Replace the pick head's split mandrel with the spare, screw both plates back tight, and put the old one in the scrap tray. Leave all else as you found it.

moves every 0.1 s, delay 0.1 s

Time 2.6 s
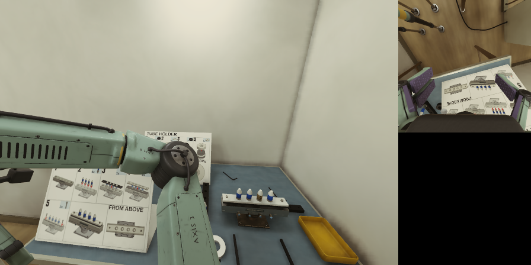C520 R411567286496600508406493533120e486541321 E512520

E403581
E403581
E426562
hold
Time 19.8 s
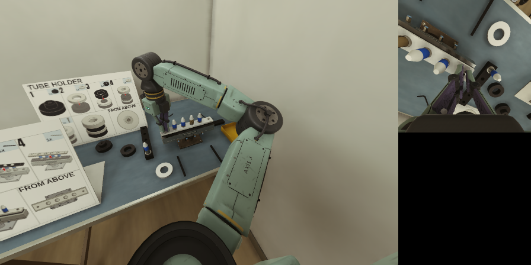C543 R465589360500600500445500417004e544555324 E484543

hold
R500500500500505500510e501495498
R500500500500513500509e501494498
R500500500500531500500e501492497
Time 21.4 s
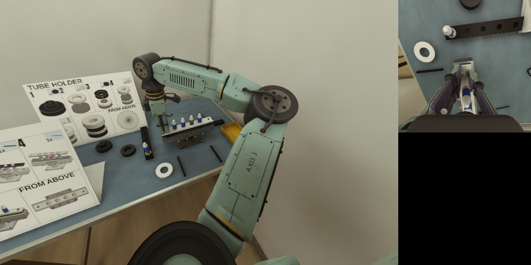C543 R465590360500600500482500598015e545541319 E484543

R501500500500561500500e502503500
R501499500500561500500
R500500499500561500500e501503501
R501500499500560500500
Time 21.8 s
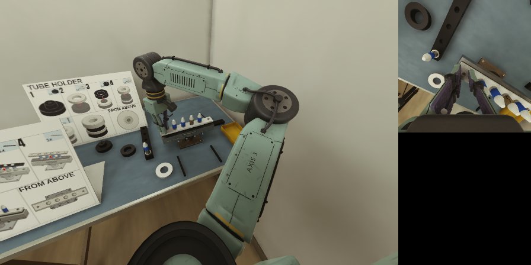C543 R466589361500600500564500577015e545541318 E484543

R500500499500561500500e500500500
R501500499500562500500e500498499
R500500499500560500500e501505502
R500500499500561500500
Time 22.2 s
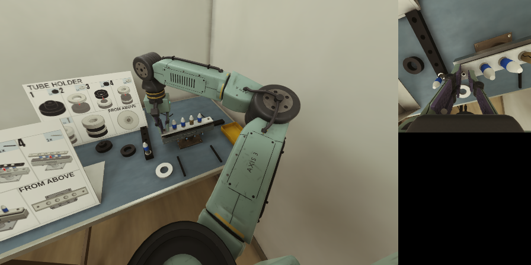C543 R466589360500600500600500500015e545541318 E484543

R499500499500561500500e500503501
R499500499500562500500
R499500500500556500500e499497499
R500500500500536500500
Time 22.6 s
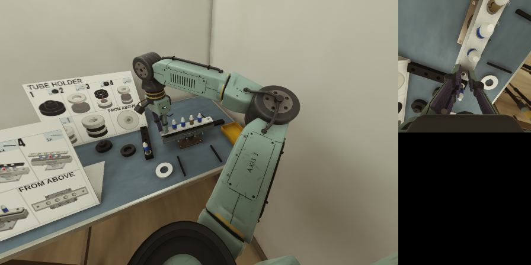C543 R466589360500600500563500423015e545541318 E484543

R500500500500514500500
hold
hold
R500500500500495500485
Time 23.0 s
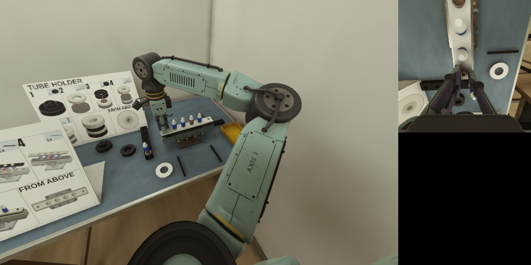C543 R466589360500600500535500406015e545540318 E484543

R499500500500487500500
R499500500500468500500
R500500500500450500500
R501500500500441500500e501520508
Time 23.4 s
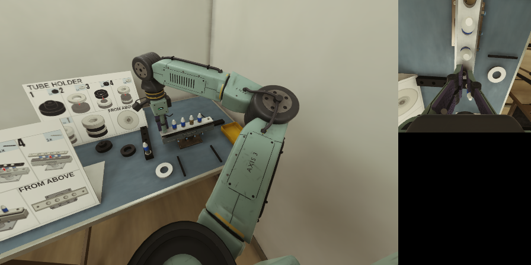C543 R466589360500600500554500416006e545542319 E484543

R500500501500440500500
R500500501500439500500e499509504
R500500501499440500500e500500500
R500500501500439500500e499501501
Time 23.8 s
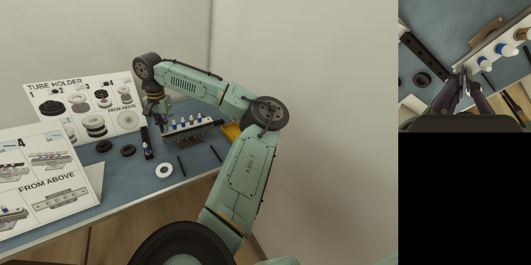C543 R466589360500600500599500487004e545549322 E484543

R500500501500439500500e499498500
R499500501500438500500e499502501
R499500501500439500500e500500500
R499500501500439500500e499500501
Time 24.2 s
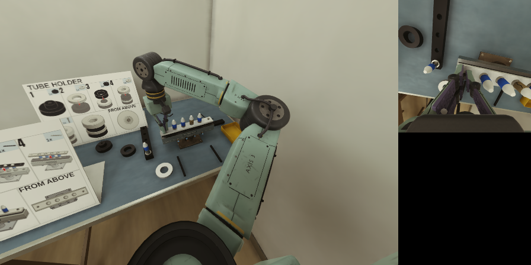C543 R466589360500600500574500568004e545549322 E484543

R499500500500438500500e499500501
R499500500500438500500e499498500
R499500500500438500500e499503501
R499500500500439500500e499499500
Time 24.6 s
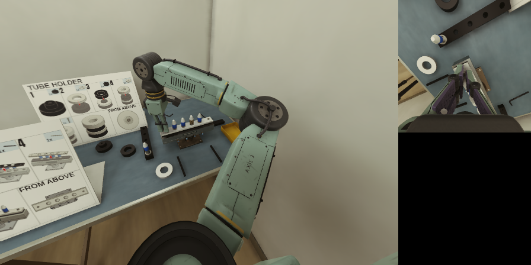C543 R465589361500600500495500600004e544549322 E484543

R499500500500440500500e500500500
R499500499500440500500e500499500
R499500499500438500500e500500500
R499500499500440500500e499501501
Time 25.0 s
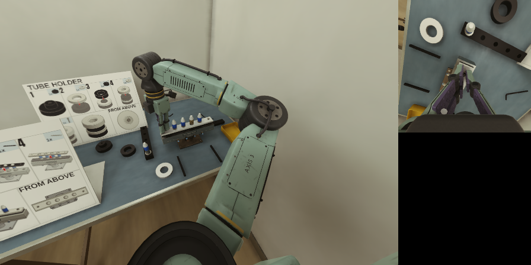C543 R465589360500600500419500559004e544550322 E484543

R499500499500439500500e500497499
R500500499500439500500e500501500
R500500499500439500500e500510503
R500500499500438500500e500509503
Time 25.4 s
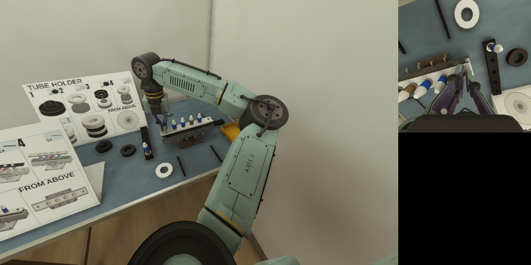C543 R465589360500600500403500477004e544549322 E484543

R500500499500443500500e501500500
R500500499500464500500
hold
hold
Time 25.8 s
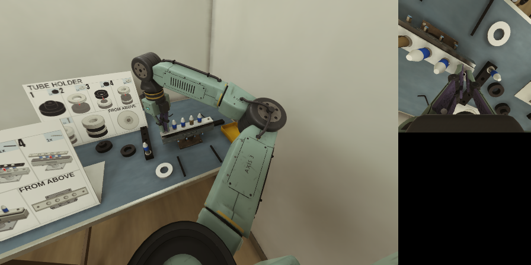C543 R465589360500600501445501417004e544551323 E484543

hold
R500500500499504500510
R499500500499512500509e500494498
R499500500500531500500
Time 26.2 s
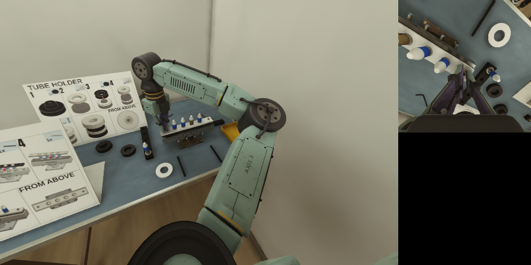C543 R465589360500600500443500418007e544552323 E484543

R500500501501549500500e501484493
R500500501500559500500e501481492
R500500501500561500500e500481492
R500500501500562500500e499479491
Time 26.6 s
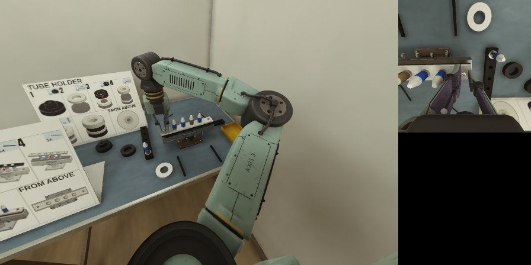C543 R465589360500600500403500474015e544545321 E484543

R500500501500560500500e500492496
R500499501500560500500
R500500501501561500500e501504501
R501500501501561500500
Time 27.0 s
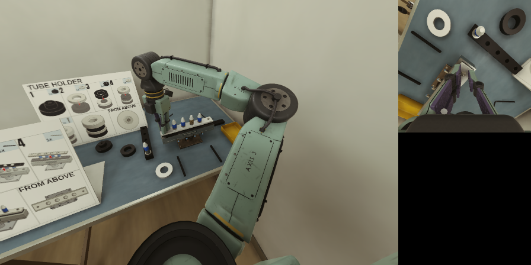C543 R465589360500600500418501557015e544540319 E484543

R501500500500562500500e502504501
R501500500500560500500
R501500500500561500500e501503501
R501500500500560500500
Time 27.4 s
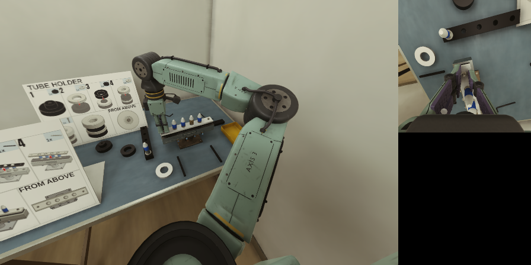C543 R465589360500600500492500600015e544541319 E484543

R501500500500561500500e501500499
R501500500500561500500
R501500499500561500500e501501500
R501500499500561500500e501501500
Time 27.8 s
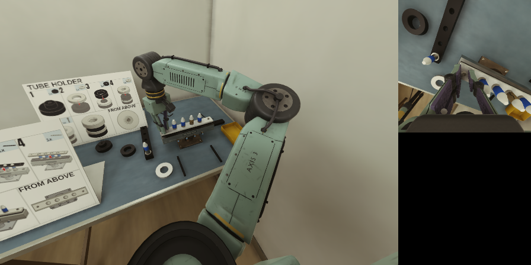C543 R466589360500600500572500569015e545540318 E484543

R500500499500560500500e500502501
R500500499500560500500e500499499
R499500499500560500500e500504502
R500500499500561500500
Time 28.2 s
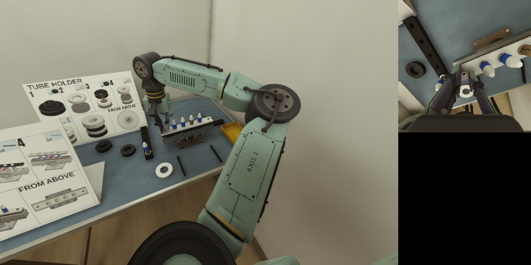C543 R466589360500600500599500489015e545540318 E484543

R500500499500560500500e501502501
R500500499500562500500
R499500500500556500500e499497499
R499500500500536500500
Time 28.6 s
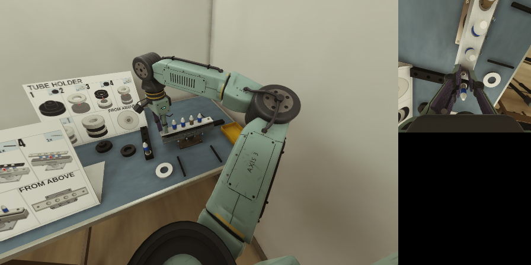C543 R466589360500600500555500417015e545541318 E484543

R499500500500514500500
R500500500
hold
R500500500500499500485
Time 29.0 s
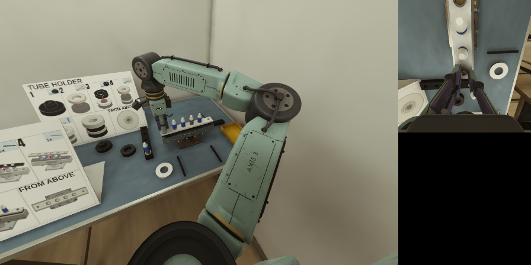C543 R466589360500600500536500407015e545540318 E484543

R501500500500496500500
R501500500500488500500
R501500500500469500500
R501500500500450500500
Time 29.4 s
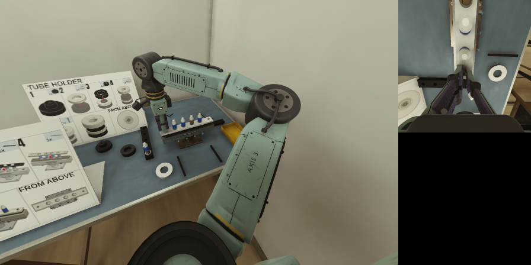C543 R466589360500600500547500412005e545540318 E484543

R501500501500441500500e501520508
R501500501500441500500
R501500501500440500500e499509504
R500500501500439500500e499501501
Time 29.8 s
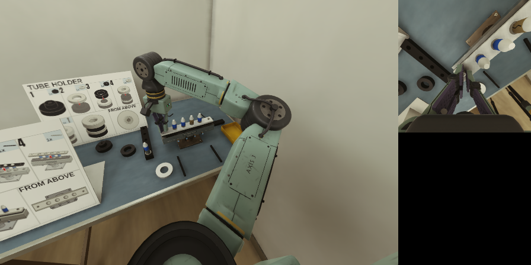C543 R466589360500600500597500475004e545549321 E484543

R500500501500439499500e499501501
R500500501500439499500e499498500
R500500501500439500500e499501501
R500500501500438500500e499499500
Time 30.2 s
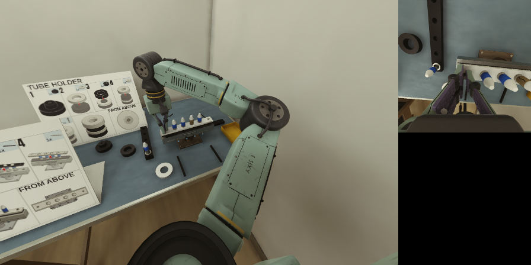C543 R466589360500600500581500559004e545549322 E484543

R500500501500439500500e499501501
R499500500500439500500e499500501
R499500500500440500500e499497500
R499500500500439500500e499501501
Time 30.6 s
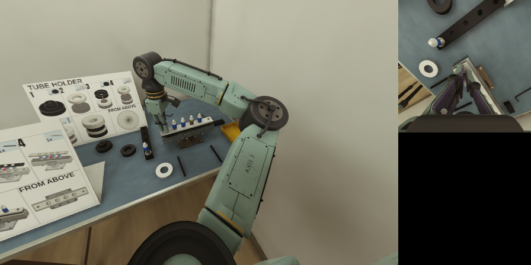C543 R466589361500600500506500600004e545550322 E484543

R499500500500438500500e500498499
R500500500500440500500e500501500
R500500499500440500500e500501500
R500500499500439500500e500500500
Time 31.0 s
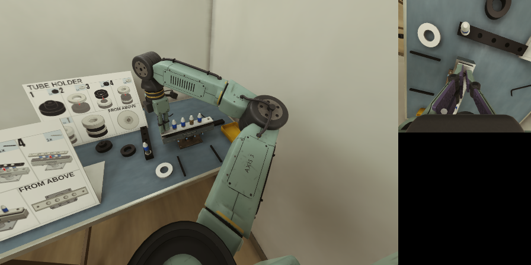C543 R465589360500600500427500568004e544549322 E484543

R500500499500440500500e501501500
R500500499500440500500e500497499
R500500499500439500500e501502500
R500500499500439500500e500509503
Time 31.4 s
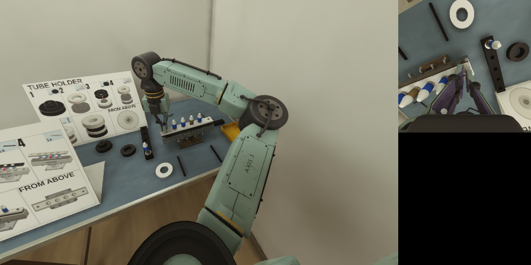C543 R465589360500600500401500488004e544549322 E484543

R501499499500438500500e502503500
R501499499500444500500e500500500
R501500500500464500500
hold
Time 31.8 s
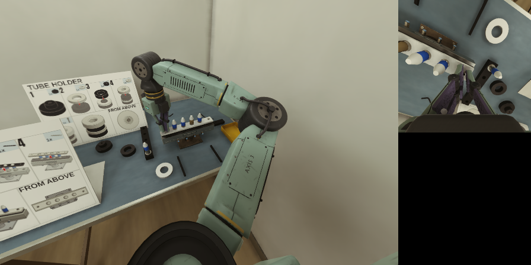C543 R465589360500600500442501418004e545550323 E484543

R500500500500498500500
hold
R500500500500501500510
R500500500500504500509
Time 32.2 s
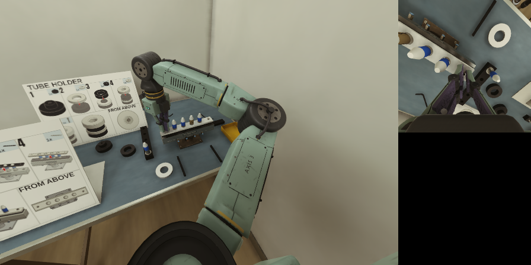C543 R465589360500600500446500416004e544551323 E484543

R500500500500512500500e500494498
R500500500500531500500
R500499500500549500500e501485494
R500500501500558500500e501481492
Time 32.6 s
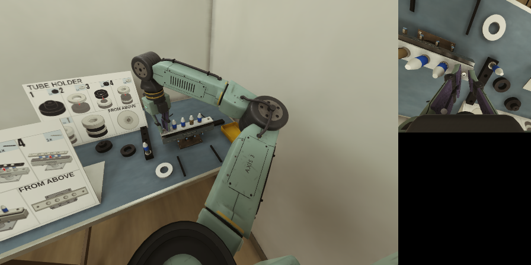C543 R465589360500600500422500437015e544549322 E484543

R500500501500560500500e500479491
R499500501500560500500
R500499501500561500500e499492497
R500500501500560500500
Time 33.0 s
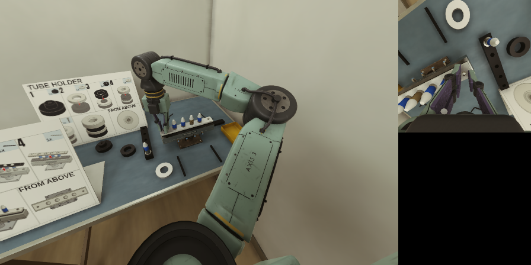C543 R465589360501600500402501518015e544542319 E484543

R501500501500561500500e501498498
R501500501501562500500e501498498
R501500501501561500500e501501500
R501500500500560500500
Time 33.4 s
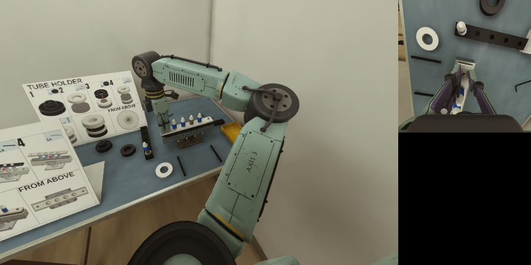C543 R465589361500600500452500588015e544540318 E484543

R500500500500560500500e501501500
R501500500500561500500e501501500
R501500500500560500500e501503501
R501500500500561500500e501500499
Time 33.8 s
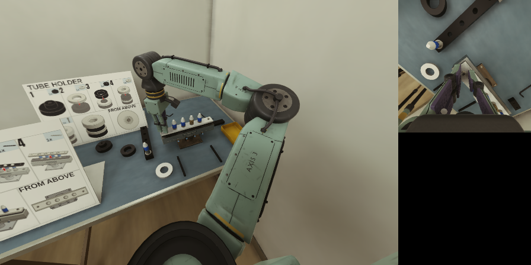C543 R466589361500600500537500593015e545540318 E484543

R500500499500560500500e501501500
R501500499500561500500e501499499
R500500499500562500500e501501500
R500500499500561500500e500499499
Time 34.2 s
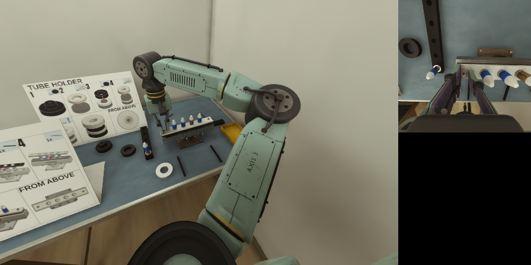C543 R466589360500600500595500532015e545540318 E484543

R500500499500560500500e500504502
R500500499500562500500
R499500499500561500500e500502501
R499500499500561500500
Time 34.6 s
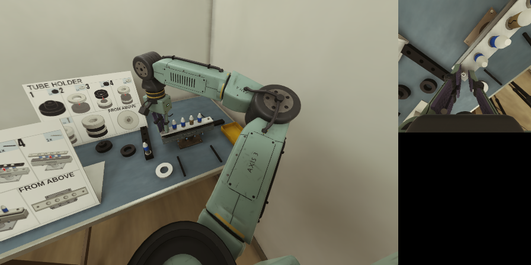C543 R466589360500600500585500448015e545541318 E484543

R499500499500557500500e500498499
R500500500500536500500
hold
hold
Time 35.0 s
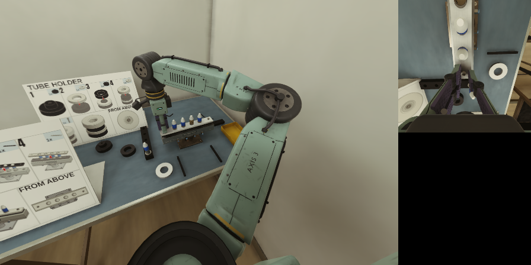C543 R466589360500600500535500406015e545540318 E484543

hold
R500500500500496500485
R500500500500488500500
R500500500500469500500
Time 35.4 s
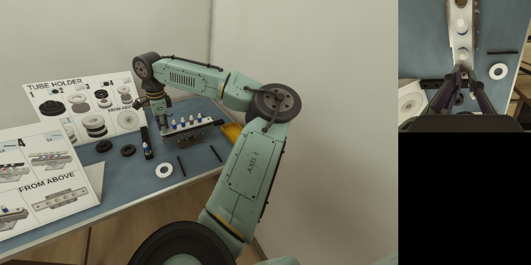C543 R466589360500600500539500408013e545540318 E484543

R501500500500451500500
R501500500500441500500e500519508
R501500500500439500500
R501500501500440500500e499509504
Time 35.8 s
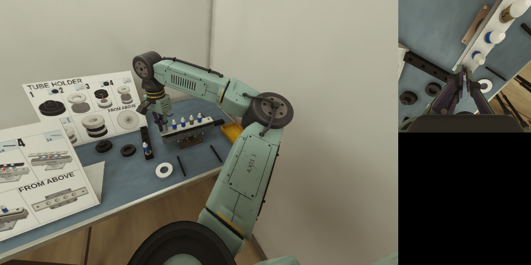C543 R466589360500600500589500455005e545546321 E484543

R500500501500440500500e499501501
R500500501500440500500e499501501
R500500501500440500500e499498500
R500500501500439500500e499501501
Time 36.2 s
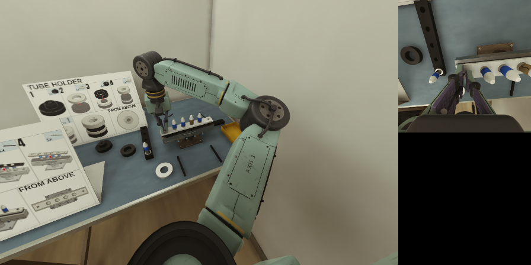C543 R466589360500600500592500540004e545549322 E484543

R500500501500439500500e499500501
R499500500500439500500e499501501
R499500500500439500500e499501501
R499500500500439500500e499499500
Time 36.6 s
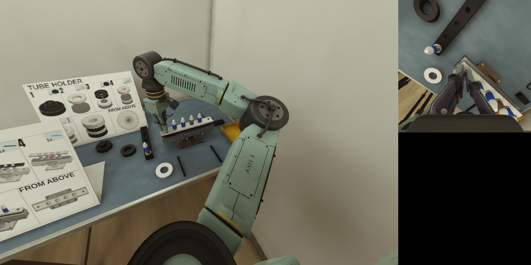C543 R466589361500600500528500596004e545549322 E484543

R499500500500439500500e499501501
R499500500500440500500e499496499
R499500499500440500500e500500500
R499500499500440500500e501502500
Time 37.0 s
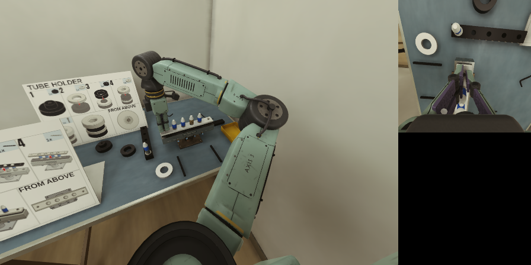C543 R465589360500600500444500583004e544549322 E484543

R500500499500438500500e500500500
R500500499500440500500e500503501
R500500499500439500500e501498499
R500500499500440500500e501501500
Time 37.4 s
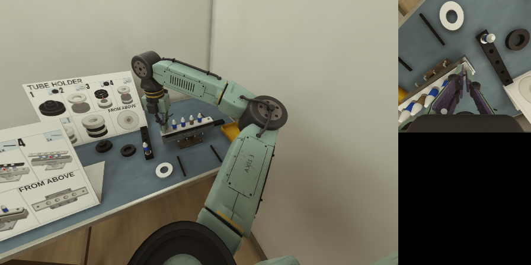C543 R465589360500600500400500510004e544550323 E484543

R500500499500438500500e500504501
R501500499500438500500e500501500
R501500499500444500500e501502500
R500500499500465500500
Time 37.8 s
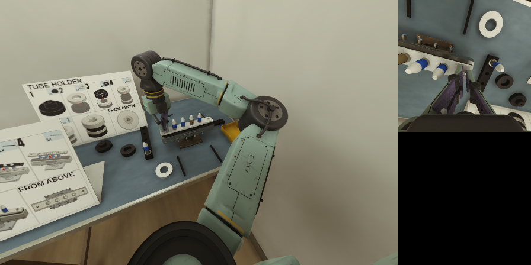C543 R465589360500600500429500429004e544550322 E484543

R500500500499486500500
hold
R500500500500500500500
R500500500500501500510
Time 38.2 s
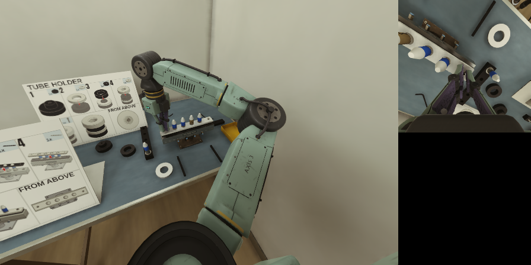C543 R465589360500600500446500416004e544551323 E484543

R500500500500505500509
R500500500500512500500
R500500500500530500500e501489496
R500500500500549500500
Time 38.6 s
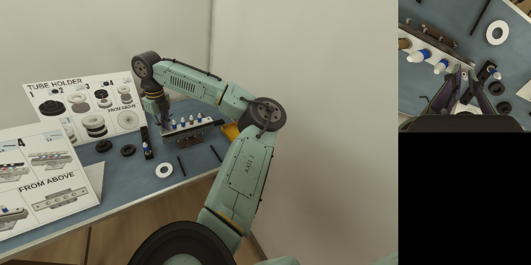C543 R465589360500600500436500423015e544551323 E484543

R500499501501559500500e501481492
R499500501500561500500e500479491
R500500501500561500500
R500500501500562500500
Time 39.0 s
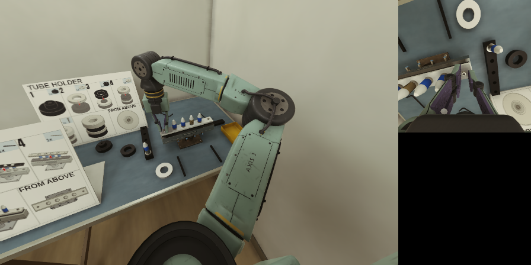C543 R465589360500600500400500496015e544544320 E484543

R500500501500560500500e500494497
R501500501500560500500e501501500
R501500501500560500500e501501500
R501500501500562500500e501502500
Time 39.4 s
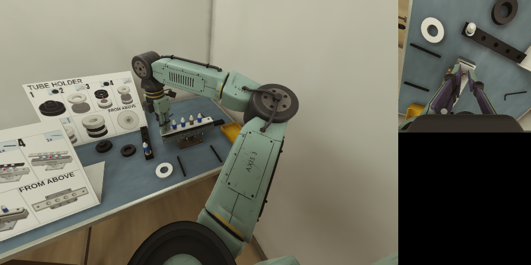C543 R465589360500600500434500575015e544540319 E484543

R501499500500560500500e501500499
R501500500500561500500e501501500
R501500500500561500500e501499499
R501500500500561500500e500501500
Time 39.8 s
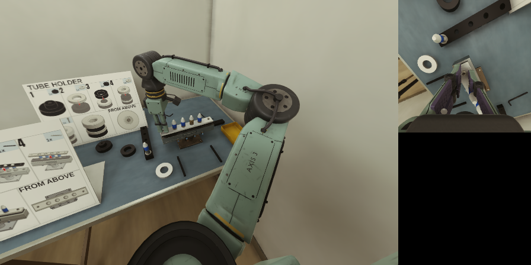C543 R466589361500600500515500599015e545541318 E484543

R501500499500561499500e500499499
R500500499500562500500e501501500
R500500499500560500500e500499500
R500500499500562500500e501501500
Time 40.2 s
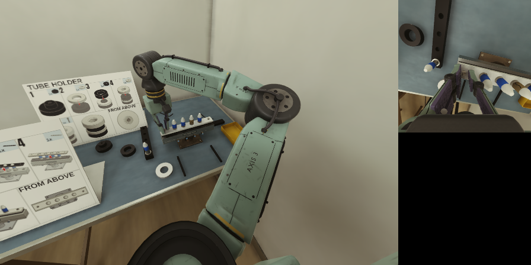C543 R466589360500600500586500552015e545540318 E484543

R500500499500561500500e500499499
R500500499500560500500e500501500
R500500499500561500500e500499500
R500500499500560500500e500504502
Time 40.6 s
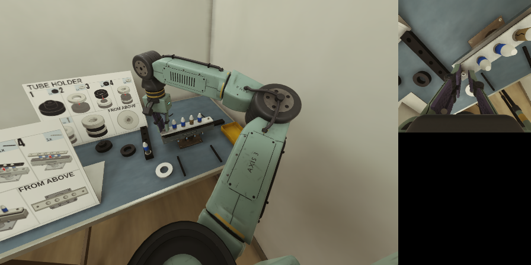C543 R466588360500600500594500466015e545540318 E484543

R500500500500560500500
R499500500500558500500e499497499
R499500500500537500500
hold
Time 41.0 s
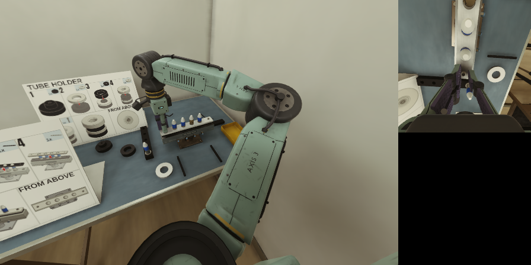C543 R466589360500600500540500408015e545540318 E484543

R500500500500502500500
hold
R500500500500499500485
R500500500500495500500
R501500500500488500500
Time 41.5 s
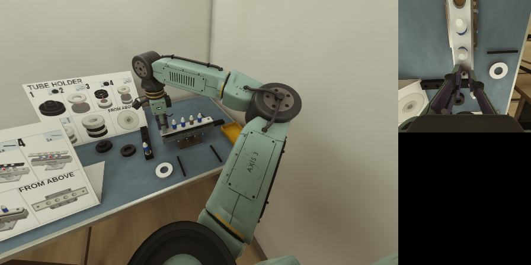C543 R466589360500600500536500407014e545540318 E484543

R501500500500469500500
R501500500500450500500
R501500500500440500500e501520508
R501500500500438500500
